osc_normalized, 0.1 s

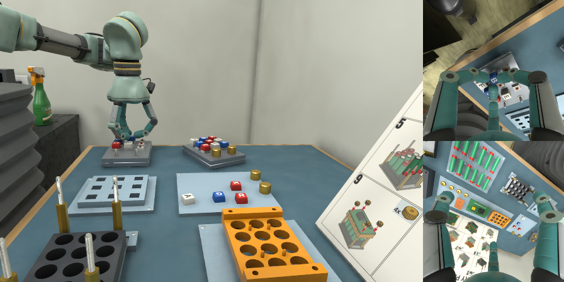R 419 -292 1076, 0 0 -100, 0 100 0, 142, tips 0 -82 147, 71 41 147, -71 41 147. L 364 241 833, 0 0 -100, 100 -1 0, 16, tips 0 15 132, 14 -8 132, -14 -8 132. Camera 456 -429 1025, 15 95 -28, 99 -15 4

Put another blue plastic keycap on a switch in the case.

[0.000, 0.000, 0.000, 0.000, 0.000, 0.000, -1.00, 0.000, 0.000, 0.000, 0.000, 0.000, 0.000, 0.000, 0.000, 0.000, 0.000, 0.000, 0.009, 0.000, 0.000, 0.000, 0.99, 0.000, 0.015, 0.011, 0.019, -0.013, 0.018, -0.018, -0.013, 0.018]
